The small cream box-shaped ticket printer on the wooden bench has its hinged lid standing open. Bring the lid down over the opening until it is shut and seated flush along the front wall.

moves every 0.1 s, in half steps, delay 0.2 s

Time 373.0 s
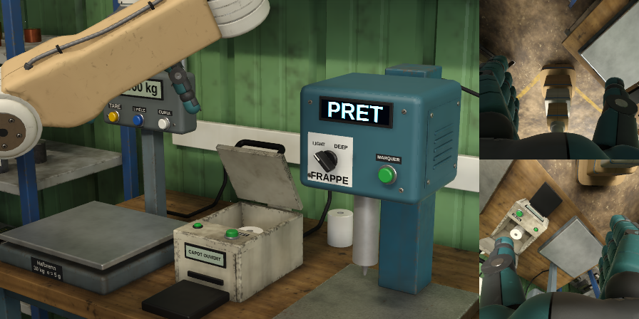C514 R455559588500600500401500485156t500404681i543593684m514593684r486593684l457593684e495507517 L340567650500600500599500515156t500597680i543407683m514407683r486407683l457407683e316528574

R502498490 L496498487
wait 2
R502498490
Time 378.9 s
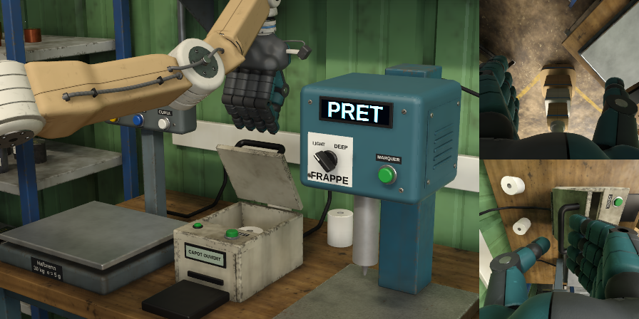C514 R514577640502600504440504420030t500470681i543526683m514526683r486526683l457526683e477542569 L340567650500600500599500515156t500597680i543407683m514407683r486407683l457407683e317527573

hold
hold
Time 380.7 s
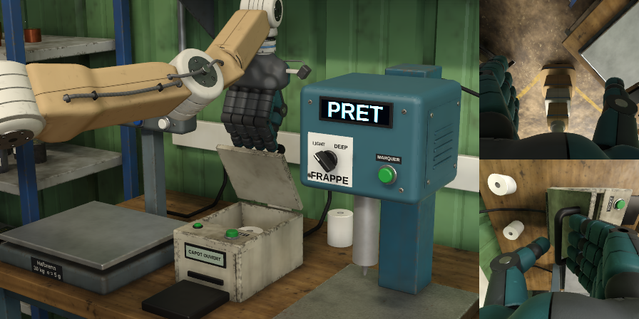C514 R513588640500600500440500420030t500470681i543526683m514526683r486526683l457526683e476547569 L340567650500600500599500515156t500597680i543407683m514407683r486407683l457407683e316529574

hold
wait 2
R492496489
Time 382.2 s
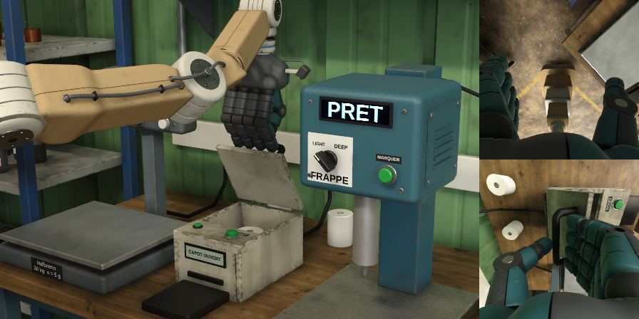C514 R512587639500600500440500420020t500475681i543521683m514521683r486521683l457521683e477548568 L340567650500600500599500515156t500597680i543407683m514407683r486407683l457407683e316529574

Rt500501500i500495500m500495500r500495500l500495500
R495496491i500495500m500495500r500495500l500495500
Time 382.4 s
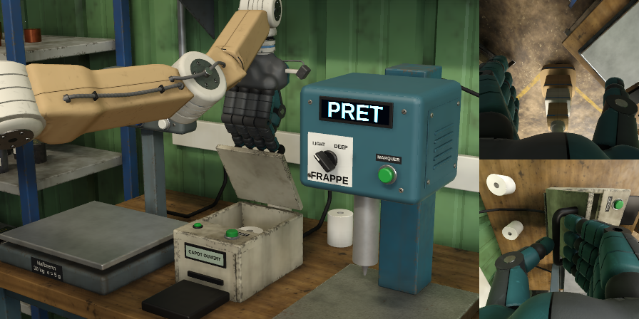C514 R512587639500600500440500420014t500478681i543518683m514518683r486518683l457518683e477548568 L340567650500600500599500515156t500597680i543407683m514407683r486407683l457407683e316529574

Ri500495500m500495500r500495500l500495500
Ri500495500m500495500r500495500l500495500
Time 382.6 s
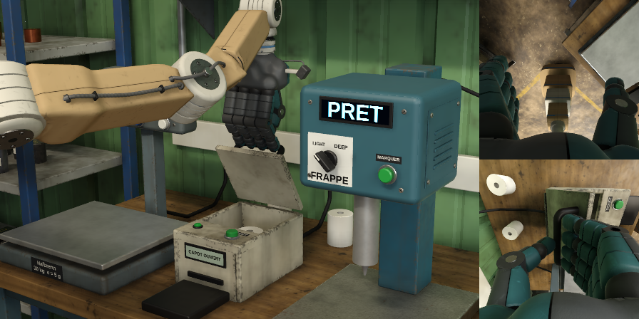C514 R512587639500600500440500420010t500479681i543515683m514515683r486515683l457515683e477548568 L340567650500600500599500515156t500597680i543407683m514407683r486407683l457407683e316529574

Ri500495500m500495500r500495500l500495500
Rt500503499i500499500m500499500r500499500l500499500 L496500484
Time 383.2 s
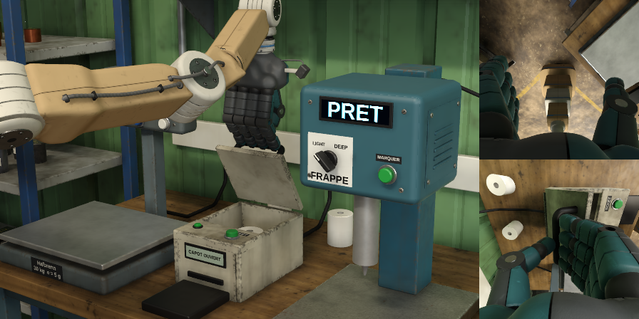C514 R512587639500600500440500420005t500480680i543511684m514511684r486511684l457511684e477548568 L339567649500600500599500515156t500597680i543407683m514407683r486407683l457407683e316529574

Rt500504499
Ri500497499
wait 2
R496500490
R495500489501498499500
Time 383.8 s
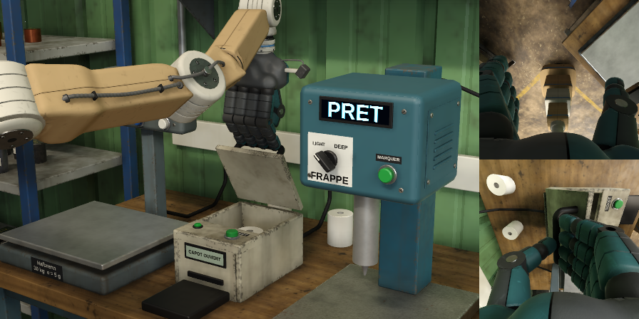C514 R512587639500600500440500420003t500482680i543510683m514510683r486510683l457510683e477548568 L340567649500600500599500515156t500597680i543407683m514407683r486407683l457407683e316529574

R493500487504498499500
R493500484506500497500
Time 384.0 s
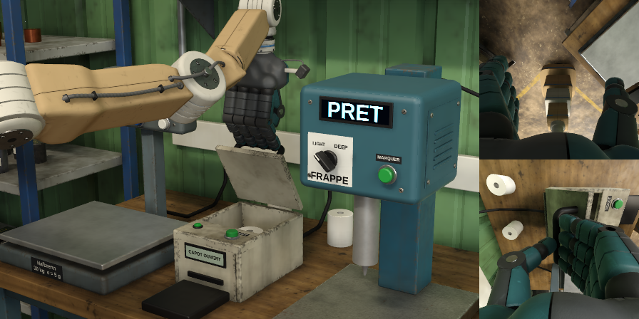C514 R512587639500600500440500420003t500482680i543510683m514510683r486510683l457510683e478548568 L340567650500600500599500515156t500597680i543407683m514407683r486407683l457407683e316529574

R490502481507500496500
R490502481507500496500
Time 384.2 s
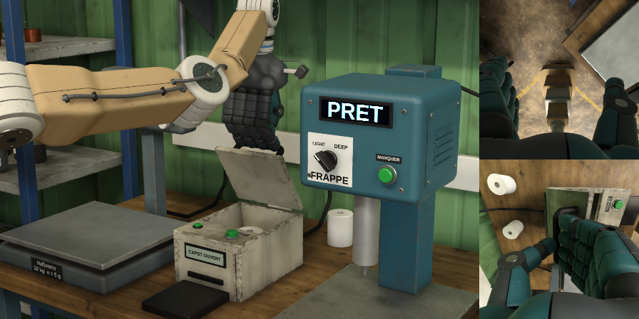C514 R512587638501600502440502420002t500482680i543510683m514510683r486510683l457510683e479550566 L340567650500600500599500515156t500597680i543407683m514407683r486407683l457407683e316529574

R489502480509500495500
R488504479509500495500
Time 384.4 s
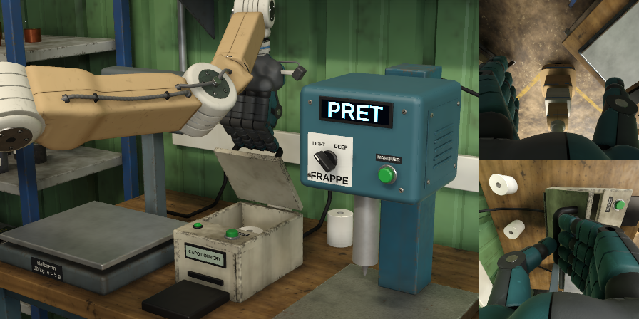C514 R511587637503600505440506420002t500482680i543510683m514510683r486510683l457510683e482553562 L340567649500600499599500515156t500597680i543407683m514407683r486407683l457407683e316529574

R486506480509500495500
R486506480510500496500
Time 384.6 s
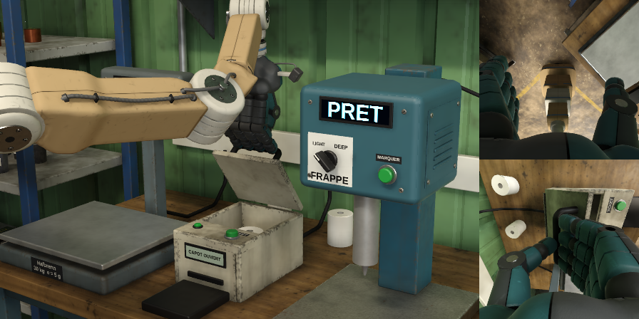C514 R510588636506600508440510420001t500483680i543510683m514510683r486510683l457510683e485555558 L340567649500600499599500515156t500597680i543407683m514407683r486407683l457407683e316529574

R486508477510498496500
R486510477509500495500m500498499
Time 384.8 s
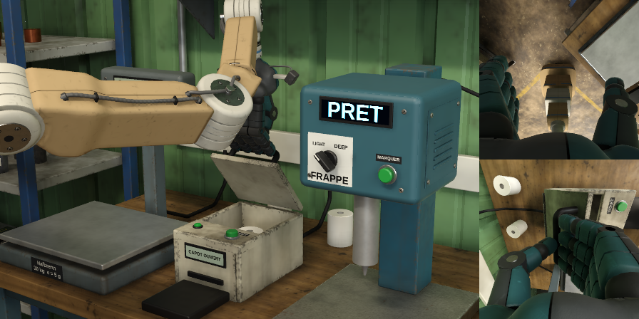C514 R509589634509599511441514421001t500483680i543510683m514510683r486510683l457510683e489556553 L340567649500600500599500515156t500597680i543407683m514407683r486407683l457407683e316529574

R485510478507500496500
R485510478509500497500 L496500487
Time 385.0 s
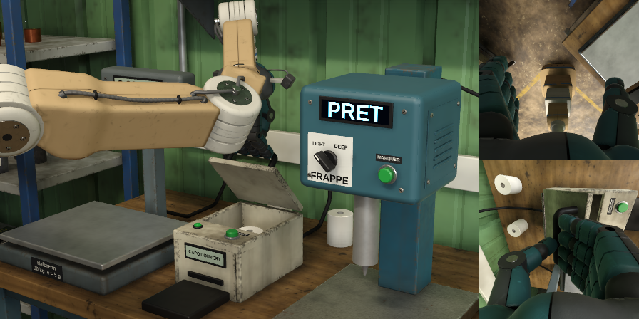C514 R507590632511598515441518421001t500483680i543510683m514510683r486510683l457510683e492556547 L340567649500600499599500515156t500597680i543407683m514407683r486407683l457407683e316529574

R485512478509500497500
R486514477507498496500
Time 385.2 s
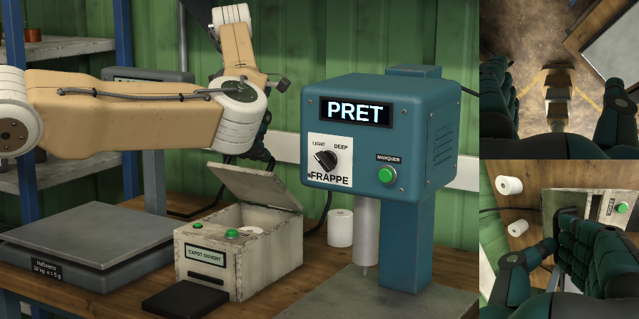C514 R506591630513598517442522422001t500483679i543510683m514510683r486510683l457510683e495556542 L339567649500600500599500515156t500597680i543407683m514407683r486407683l457407683e316529574

R486514477506498497500
R488514479504500499500
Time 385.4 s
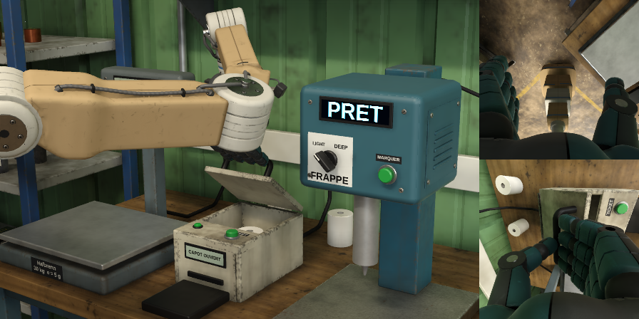C514 R504593628515597520442525422000t500483679i543510683m514510683r486510683l457510683e498553536 L340567649500600500599500515156t500597680i543407683m514407683r486407683l457407683e316529574

R489516480504500499500
R489516480504500499500
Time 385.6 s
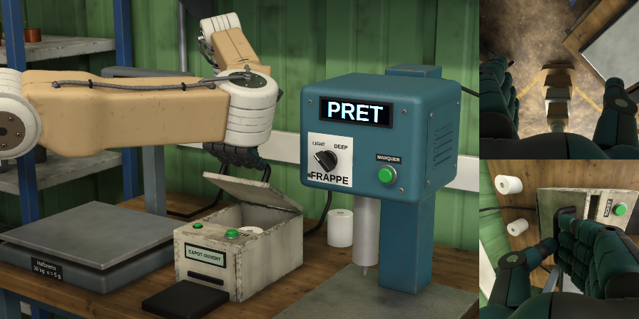C514 R503595626516596522443528423000t500484679i543510683m514510683r486510683l457510683e500551532 L339567649500600500599500515156t500597680i543407683m514407683r486407683l457407683e316529574

R489516480504500499500
R490516481
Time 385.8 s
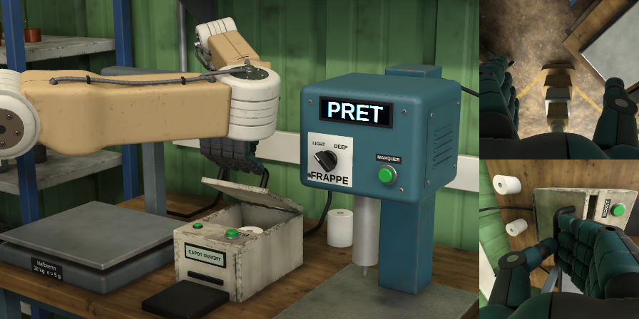C514 R502597625517596524443529423000t500484679i543510683m514510683r486510683l457510683e501548528 L339567649500600500599500515156t500597680i543407683m514407683r486407683l457407683e316529574

R493514481501500499500
R492514483501500499500
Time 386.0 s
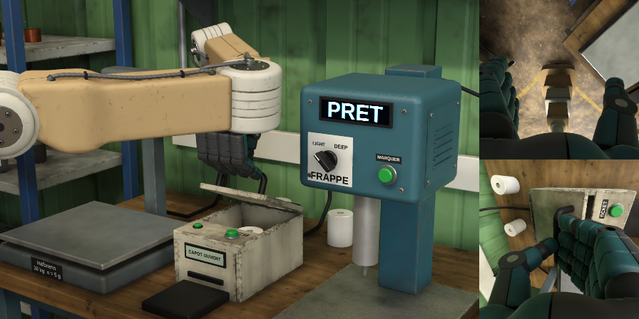C514 R501599623518595525443531424000t500484679i543510683m514510683r486510683l457510683e502545525 L339567649500600500599500515156t500597680i543407683m514407683r486407683l457407683e316529574

R493514484503500500500
R493514484503500500500r500498499
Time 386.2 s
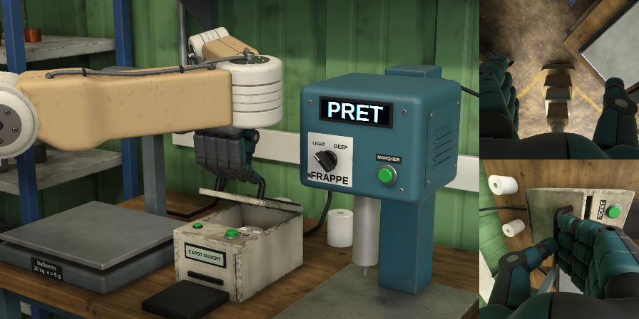C514 R500600622519595525443531424000t500485679i543510683m514510683r486510683l457510683e502543524 L339567649500600500599500515156t500597680i543407683m514407683r486407683l457407683e316529574

R493512484
R493514484
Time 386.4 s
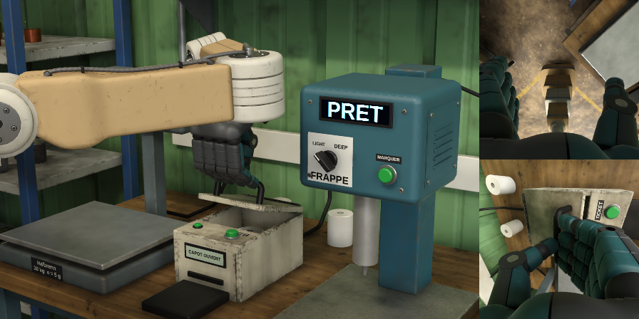C514 R499603621519595526443532424000t500485679i543510683m514510683r486510683l457510683e503541522 L340567649500600500599500515156t500597680i543407683m514407683r486407683l457407683e316529574

R493512487501498499500
R496508487l500499500
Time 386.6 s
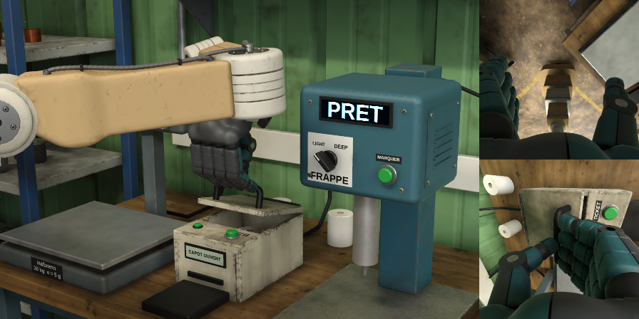C514 R498604620519595526443532424000t500485679i543509683m514509683r486509683l457509683e503540521 L340567649500600500599500515156t500597680i543407683m514407683r486407683l457407683e316529574

R497506489
R497506489
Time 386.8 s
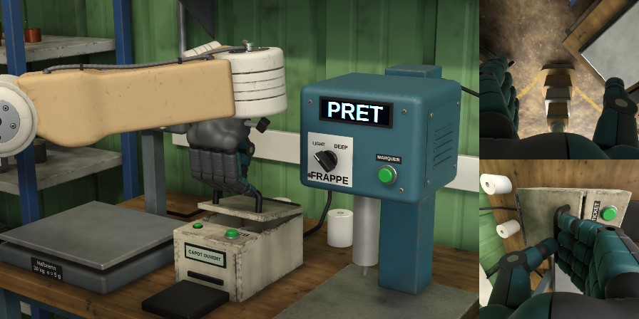C514 R497606619520594527444533424000t500485679i543509683m514509683r486509683l457509683e503539520 L340567649500600500599500515156t500597680i543407683m514407683r486407683l457407683e316529574

R497504491
R499500493 L497498489
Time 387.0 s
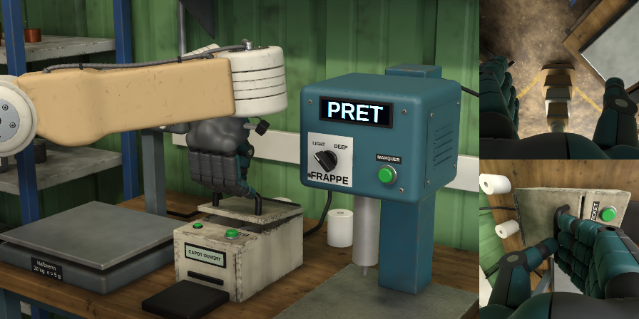C514 R497608619520594527444533424000t500485679i543509683m514509683r486509683l457509683e503539520 L339567649500600500599500515156t500597680i543407683m514407683r486407683l457407683e316529574

hold
R502496493
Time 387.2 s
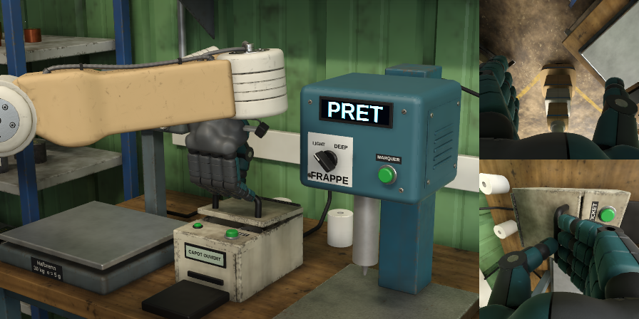C514 R497608619519594527444533424000t500485679i543509683m514509683r486509683l457509683e503539520 L340567649500600500599500515156t500597680i543407683m514407683r486407683l457407683e316529574

hold
hold
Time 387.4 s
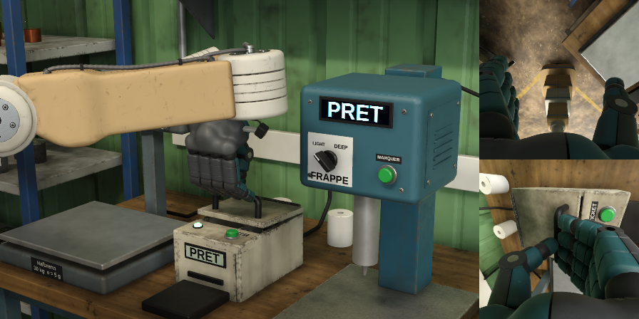C514 R497609618519594527444533424000t500485679i543509683m514509683r486509683l457509683e503540520 L340567649500600500599500515156t500597680i543407683m514407683r486407683l457407683e316528574

hold
R500496494
R499498493
R499502493
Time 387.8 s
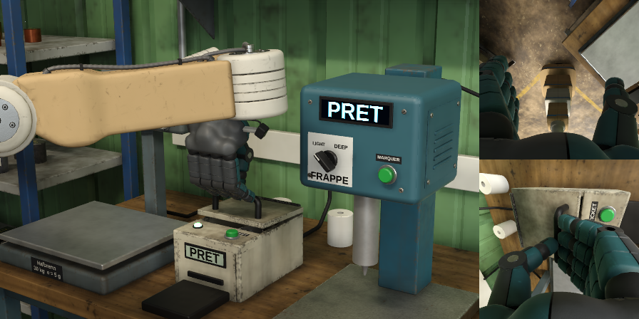C514 R497609618519594527444533424000t500485679i543509683m514509683r486509683l457509683e503540519 L340567649500600500599500515156t500597680i543407683m514407683r486407683l457407683e316528574

R500502494t500501500i500500501m500500501r500500501
R500502494
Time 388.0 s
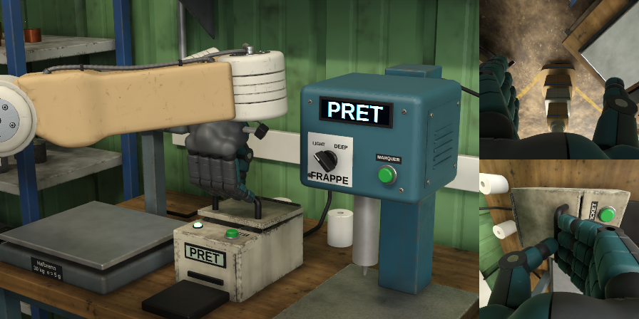C514 R497609618519594527444533424000t500485679i543509683m514509683r486509683l457509683e503540520 L340567649500600500599500515156t500597680i543407683m514407683r486407683l457407683e316528574

R500502494
R502502493i500499499m500499499r500499499l500499499
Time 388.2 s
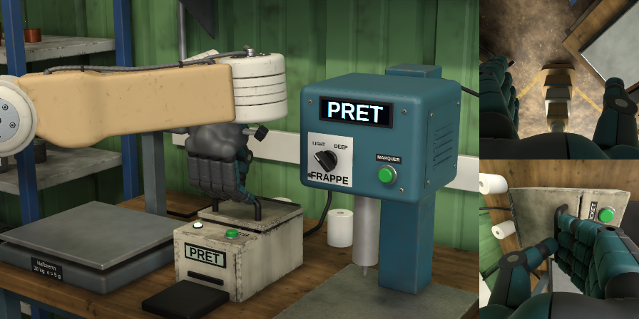C514 R497610618519594526444533424000t500485679i543509683m514509683r486509683l457509683e503541519 L340567649500600500599500515156t500597680i543407683m514407683r486407683l457407683e316528574

R502502493
R500502494
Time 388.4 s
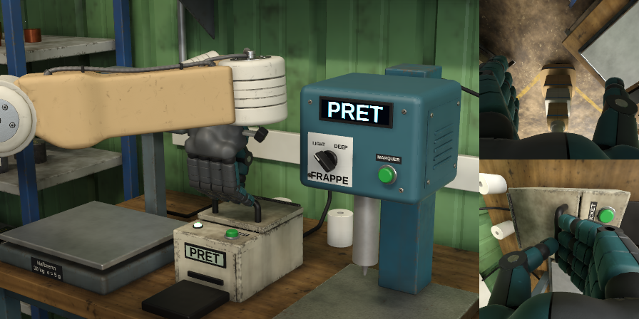C514 R496611618519594526444533424000t500485679i543509683m514509683r486509683l457509683e503542519 L340567649500600500599500515156t500597680i543407683m514407683r486407683l457407683e316528574

R501502496
hold
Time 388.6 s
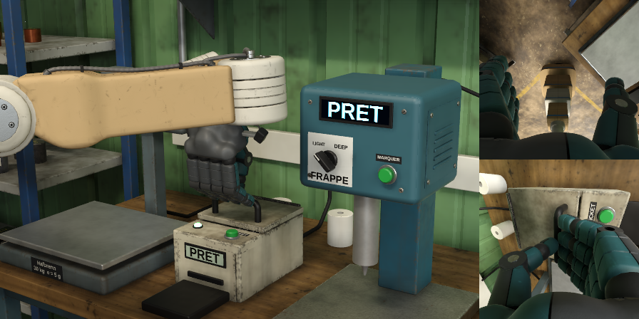C514 R496611618520594527444533424000t500485679i543509683m514509683r486509683l457509683e503542519 L339567649500600500599500515156t500597680i543407683m514407683r486407683l457407683e316528574

hold
hold
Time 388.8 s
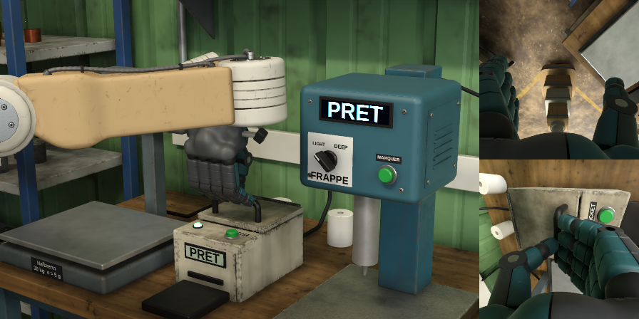C514 R496611618520594527444533424000t500485679i543509682m514509682r486509682l457509682e503543519 L340567649500600500599500515156t500597680i543407683m514407683r486407683l457407683e317528574

hold
R501498496t500499500l500501500
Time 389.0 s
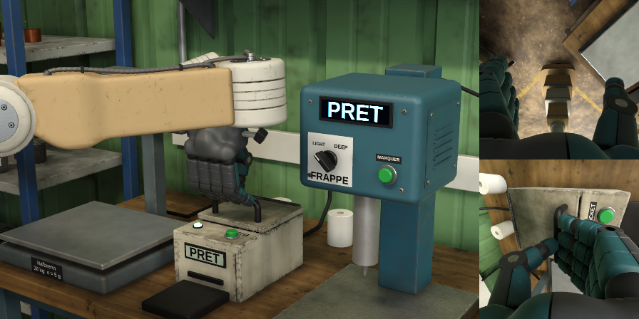C514 R496611618520594527444533424000t500485679i543509682m514509682r486509682l457509682e503543519 L340567649500600500599500515156t500597680i543407683m514407683r486407683l457407683e317528574

Rt500498500i500502500m500502500r500502500l500502500
Rt500497500i500503500m500503500r500503500l500503500 L496498490
Rt500496500i500503500m500503500r500503500l500503500
Rt500493500i500508500m500508500r500508500l500508500
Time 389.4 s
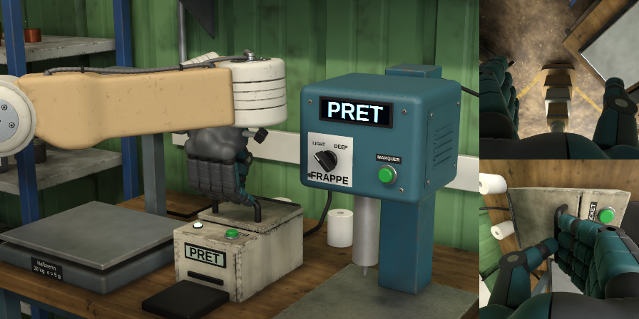C514 R497611618520594527444533424000t500485679i543510682m514510682r486510682l457510682e503543520 L340567649500600500599500515156t500597680i543407683m514407683r486407683l457407683e317528574

Rt500485501i500516501m500516501r500516501l500516501
Rt500481501i500520500m500519500r500519500l500518500
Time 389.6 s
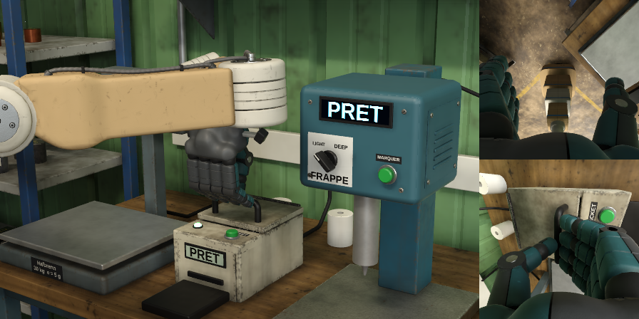C514 R497611618519594527444533424003t500483679i543512682m514512682r486512682l457512682e503543520 L340567649500600500599500515156t500597680i543407683m514407683r486407683l457407683e317527574

Rt500479501i500518501m500518501r500518501l500518501
Rt500479500i500518500m500518500r500518500l500518500
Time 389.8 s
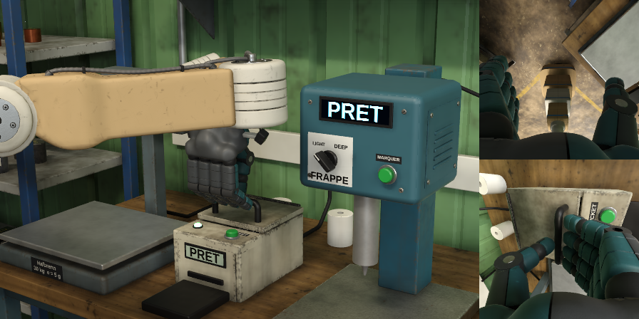C514 R497612619519594527444533424020t500476679i543521683m514521683r486521683l457521683e503543519 L340567650500600500599500515156t500597680i543407683m514407683r486407683l457407683e317527574

Rt500480500i500518500m500518500r500518500l500518500
Rt500479500i500519500m500519500r500519500l500519500 L496500487
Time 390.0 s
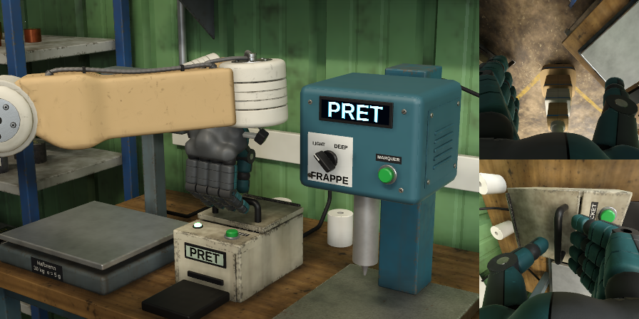C514 R497611618519594527444533424042t500465680i543532683m514532683r486532683l457532683e503543519 L340567650500600500599500515156t500597680i543407683m514407683r486407683l457407683e316528574

Rt500483500i500516500m500516500r500516500l500516500
Rt500489500
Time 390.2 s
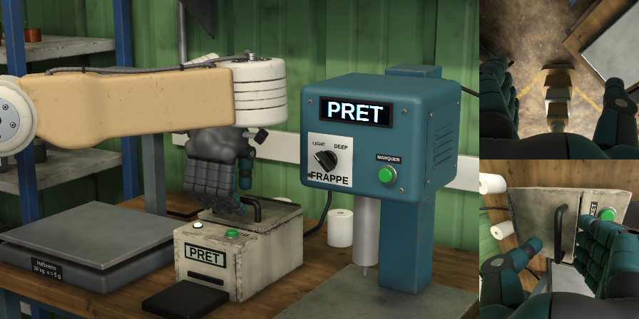C514 R497611618519594527444533424063t500454680i543543683m514543683r486543683l457543683e503543519 L340567650500600500599500515156t500597680i543407683m514407683r486407683l457407683e316528574

hold
hold
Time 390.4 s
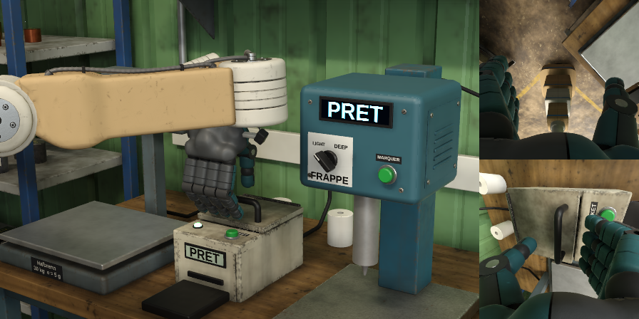C514 R497611618519594527444533424083t500445680i543553683m514553683r486553683l457553683e503543519 L340567650500600500599500515156t500597680i543407683m514407683r486407683l457407683e317527573

hold
hold
hold
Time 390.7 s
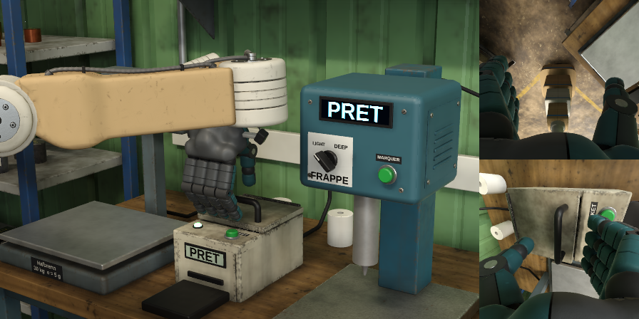C514 R497611618519594527444533424089t500441680i543556683m514556683r486556683l457556683e503543519 L340567650500600500599500515156t500597680i543407683m514407683r486407683l457407683e317527573

hold
R502492493
hold
R500490492
R499486490
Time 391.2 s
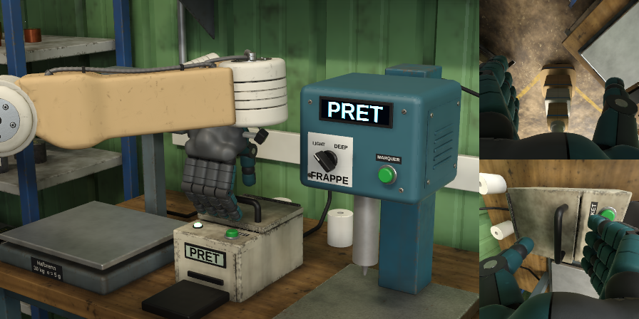C514 R497611618519594527444533424089t500441680i543556683m514556683r486556683l457556683e503542519 L340567650500600500599500515156t500597680i543407683m514407683r486407683l457407683e317527573

R497480489
R497476489499500501500
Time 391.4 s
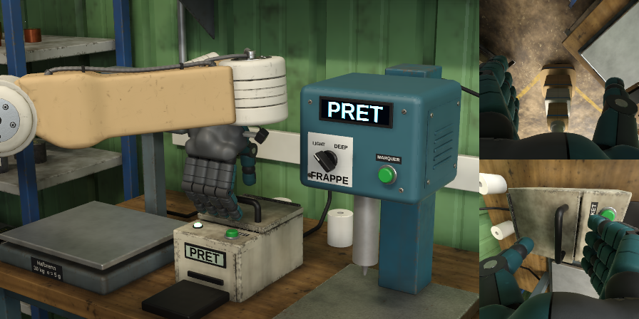C514 R497611618519594527444533424089t500441680i543556683m514556683r486556683l457556683e503542519 L340567650500600500599500515156t500597680i543407683m514407683r486407683l457407683e317527573

R496470487497500503500
R496466487497500503500
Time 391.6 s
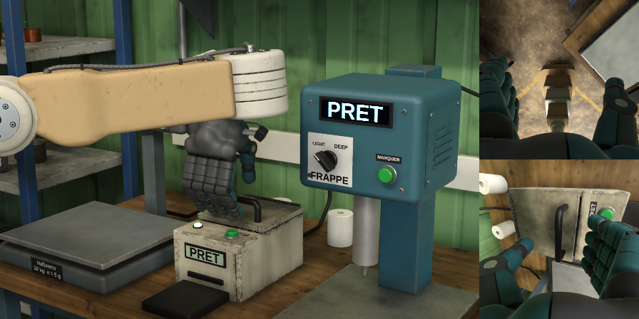C514 R496609618519594527444533424089t500441680i543556683m514556683r486556683l457556683e503539519 L340567650500600500599500515156t500597680i543407683m514407683r486407683l457407683e317527573

R496462484497500503500
R495458483497500503500
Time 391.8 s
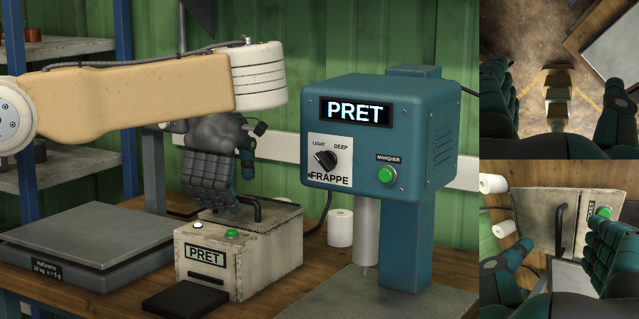C514 R496607618518595525444531423089t500441680i543556683m514556683r486556683l457556683e503536519 L340567650500600500599500515156t500597680i543407683m514407683r486407683l457407683e317527573

R496452482496500501500
R495450480494500503500
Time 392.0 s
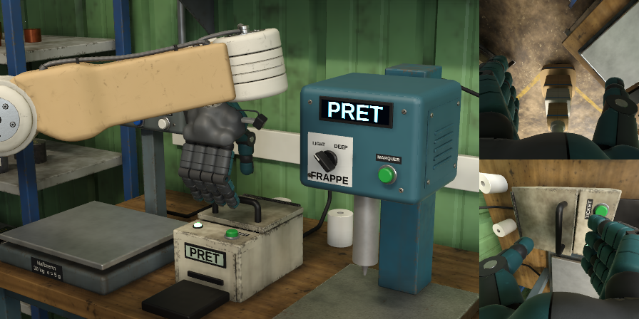C514 R495603617517595524443530423089t500441680i543556683m514556683r486556683l457556683e502531519 L340567650500600500599500515156t500597680i543407683m514407683r486407683l457407683e317527573

R495450477496500504500
R496450476496502504500
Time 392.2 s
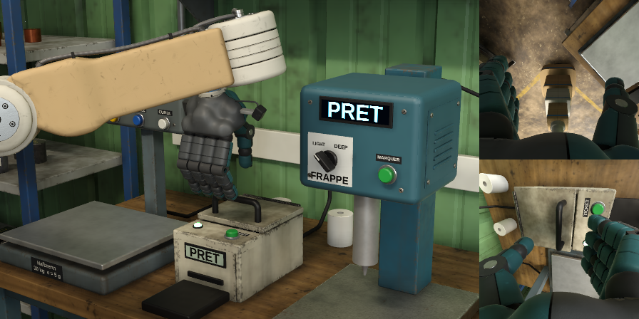C514 R495599616517596523443528423089t500441680i543556683m514556683r486556683l457556683e501526520 L340567650500600500599500515156t500597680i543407683m514407683r486407683l457407683e317527573

R495448474494500503500
R489450474496500504500e487474501
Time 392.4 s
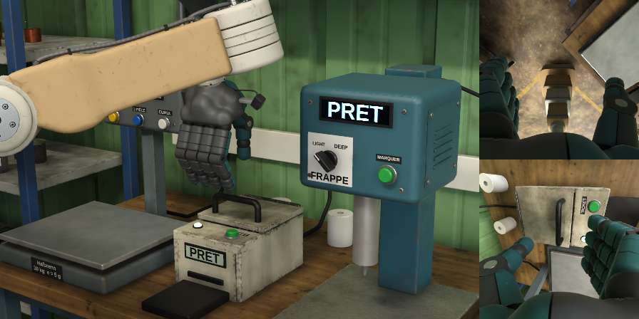C514 R494594616515597520443526422089t500441680i543556683m514556683r486556683l457556683e499519520 L340567650500600500599500515156t500597680i543407683m514407683r486407683l457407683e317527573

R492452474496500504500e492480500
R495452472496500504500e500502500
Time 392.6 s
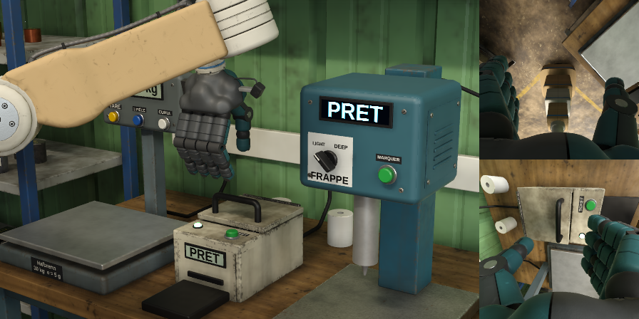C514 R493589615514597518442523422089t500441680i543556683m514556683r486556683l457556683e498515520 L340567650500600500599500515156t500597680i543407683m514407683r486407683l457407683e317527573

R493456473496500504500e503508500
R495460472497500503500e504510501
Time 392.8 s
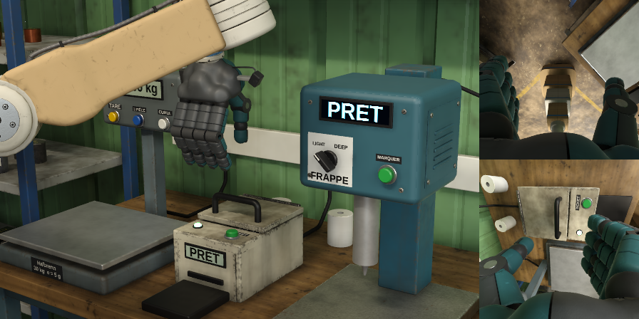C514 R492584614513598516442521421089t500441680i543556683m514556683r486556683l457556683e497513520 L340567650500600500599500515156t500597680i543407683m514407683r486407683l457407683e317527574

R496464473496500501500e494486500
R496468476e483460497
